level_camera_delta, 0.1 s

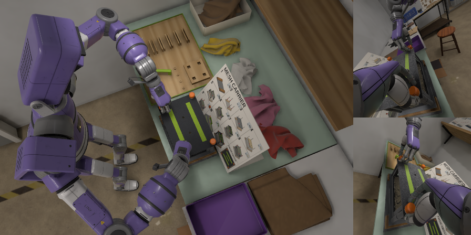R -44 1225 289, 0 100 -1, 21 1 98, 28, tips 15 25 124, 24 69 126, 6 68 125, -10 40 64. L -131 1225 514, -1 100 1, -58 -1 82, 28, tips 16 -25 125, 24 -68 126, 6 -68 126, -9 -41 63. Base. Camera 1414, -5 94 35, 100 5 0

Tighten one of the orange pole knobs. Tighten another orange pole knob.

R500500501501447501501t500499500i500500500m500499500r500500501 L500500499500449499499t500500500i500501500m501500500r500501503 B500500500
